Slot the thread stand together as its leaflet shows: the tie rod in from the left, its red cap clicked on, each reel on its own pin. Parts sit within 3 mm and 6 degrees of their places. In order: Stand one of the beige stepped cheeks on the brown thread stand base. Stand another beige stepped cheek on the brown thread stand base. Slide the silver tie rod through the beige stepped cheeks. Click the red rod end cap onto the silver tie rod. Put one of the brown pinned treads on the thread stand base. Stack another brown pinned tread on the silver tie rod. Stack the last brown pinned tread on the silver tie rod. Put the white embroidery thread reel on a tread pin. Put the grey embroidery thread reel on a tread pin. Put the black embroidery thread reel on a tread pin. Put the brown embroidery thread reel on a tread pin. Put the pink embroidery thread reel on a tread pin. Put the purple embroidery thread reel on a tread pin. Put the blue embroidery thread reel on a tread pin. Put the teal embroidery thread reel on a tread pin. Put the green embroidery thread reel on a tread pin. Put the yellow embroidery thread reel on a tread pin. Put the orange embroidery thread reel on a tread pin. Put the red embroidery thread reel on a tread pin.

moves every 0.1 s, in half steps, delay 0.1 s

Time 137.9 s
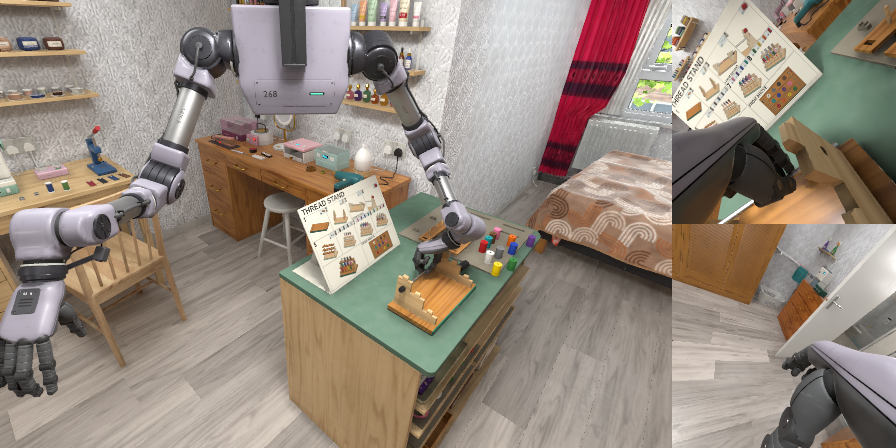C530 R384626350500600500513500401096t515488623i526605624m505606625r484606622l460602603e390588453 L578679485487598483580500440003t515463624i521445626m505444625r489460562l473462557e575583534

Lr500500497l500500498
L500498500502500498500
L500490500506500496500r500499497l500499498
L498480500509500491500
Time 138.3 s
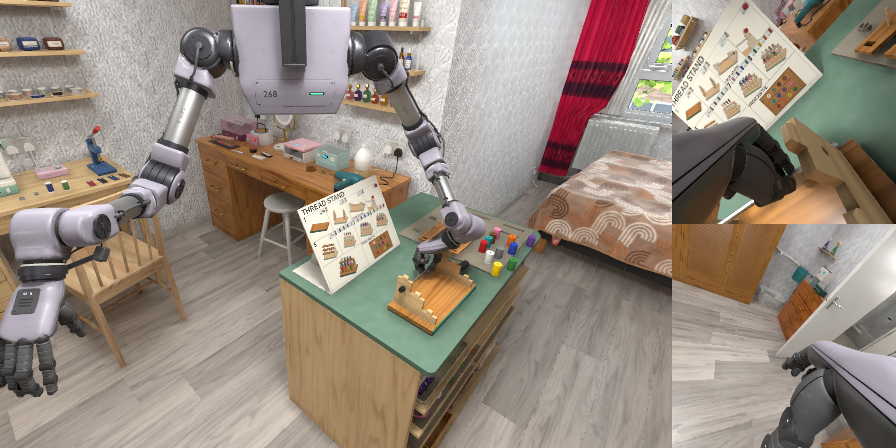C530 R384626350500600500513500401096t515488623i526605624m505606625r484606622l460602603e390588453 L578678485488598484580500440003t515463624i521445626m505445625r489460559l473462554e575583534

L498474500513500491500r500499498l500499498
L498474500515500491500
L496474496515498491500
L491478491511498491500r500499499l500499499
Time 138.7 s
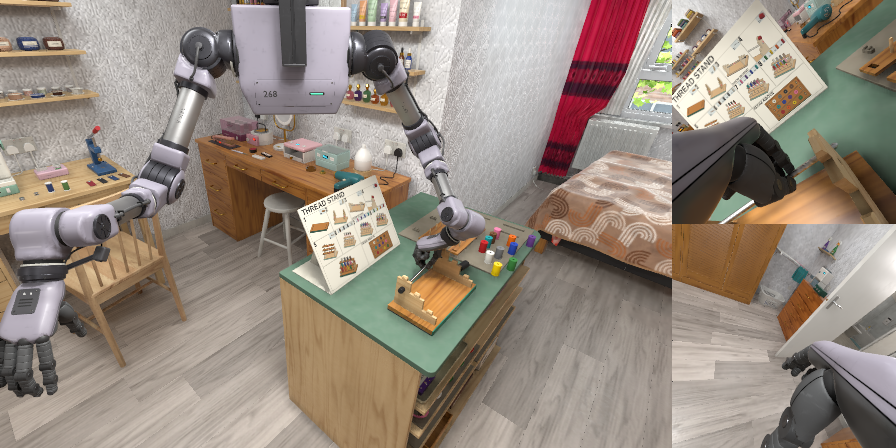C530 R384626349500600500513500401096t515488623i526605624m505606625r484606622l460602603e390588453 L578673486496600494580500440003t515463624i521445626m505445625r488459557l473461552e575583535

L487484483508500493500
L485490479506500496500
L484496477
L486498475502504500500
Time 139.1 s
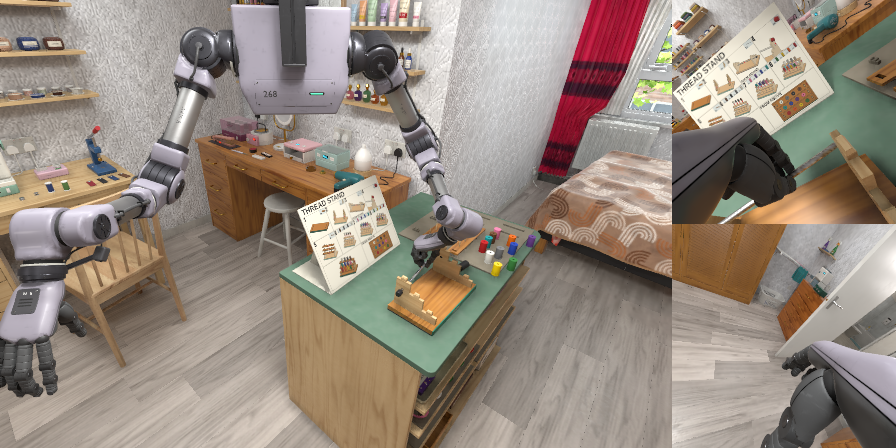C530 R384626349500600500513500401096t515488623i526605624m505606625r484606622l460602603e390588453 L576670482500600500581500441003t515463624i521445626m505445625r488458556l472460551e573585533

L499500480500510500500
L511500483500514500500
L517500489500516500500
L513500489500514500500
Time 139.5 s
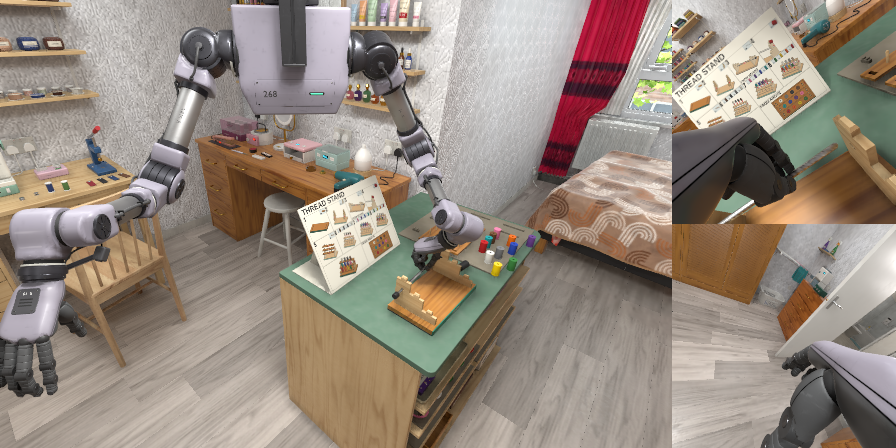C530 R384626350500600500513500401096t515488623i526605624m505606625r484606622l460602603e390588453 L576670478500600500576500435003t515463624i521445626m505445625r488458556l472460551e569589528

L506500494500508500500
hold
hold
L502500502
L504500506
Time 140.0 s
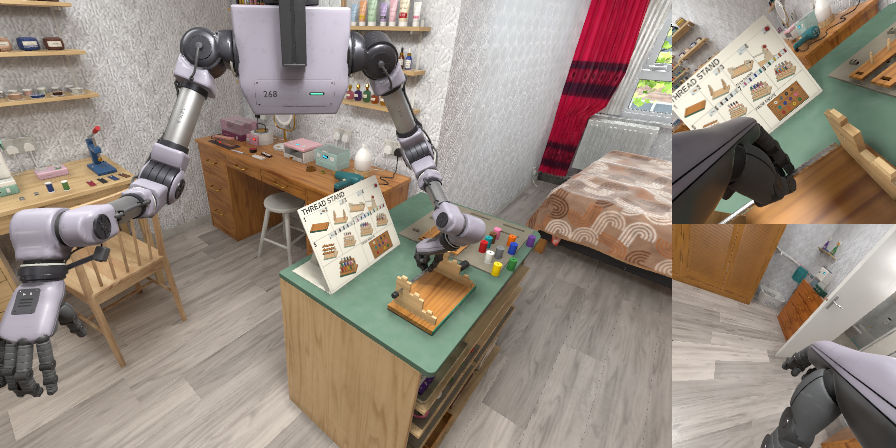C530 R384626350500600500513500401096t515488623i526605624m505606625r484606622l460602603e390588453 L577670477500600500572500431003t515463624i521445626m505445625r488458556l472460551e568590526

L507498510
L507498510
L509500507
L509500507
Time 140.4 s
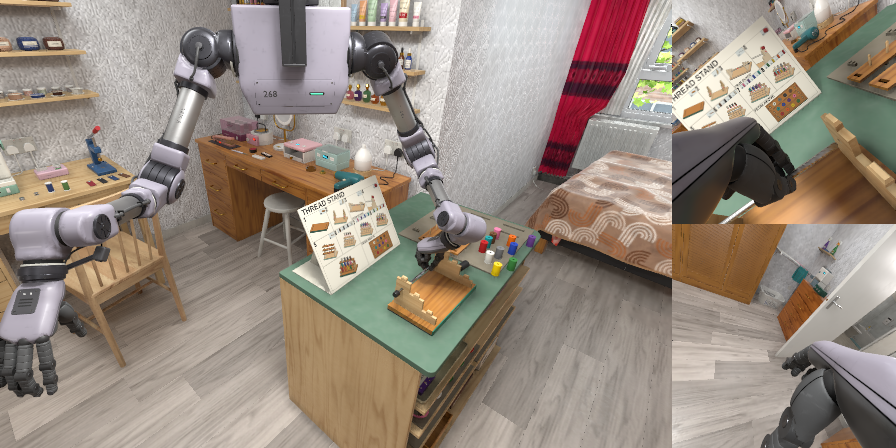C530 R384626350500600500513500401096t515488623i526605624m505606625r484606622l460602603e390588453 L578670478500600500572500431003t515463624i521445626m505445625r488458556l472460551e570589527

L509500509
hold
hold
hold
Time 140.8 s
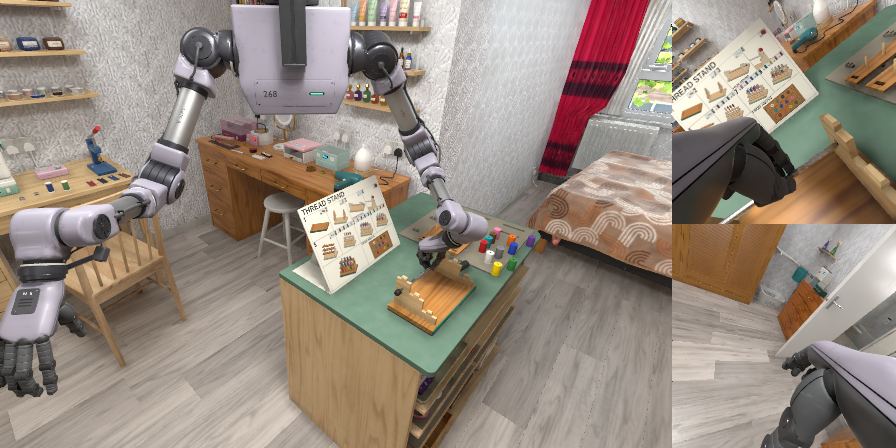C530 R384626349500600500513500401096t515488623i526605624m505606625r484606622l460602603e390588453 L580670480500600500572500431003t515463624i521445626m505445625r488458556l472460551e571588528

L498500502
L498498502
L498498502
hold
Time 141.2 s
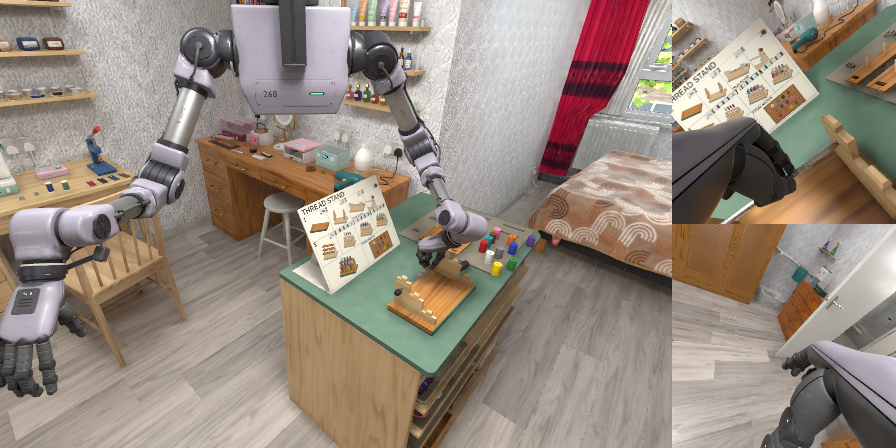C530 R384626349500600500513500401096t515488623i526605624m505606625r484606622l460602603e390588453 L580670480500600500572500431003t515463624i521445626m505445625r488458556l472460551e571588528

hold
L500500502
L502500504
L504500504
L504500504
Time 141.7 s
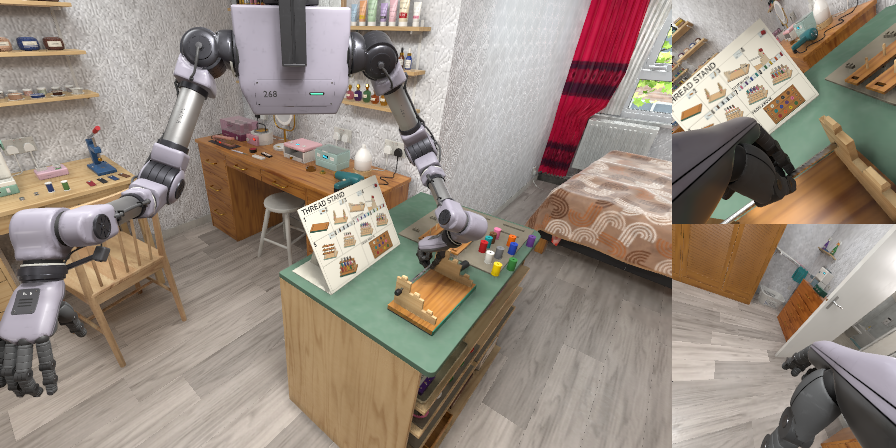C530 R384626349500600500513500401096t515488623i526605624m505606625r484606622l460602603e390588453 L580669480500600500572500431003t515463625i521445626m505445625r488458556l472460551e571588528

hold
hold
hold
L502500506
L505500508
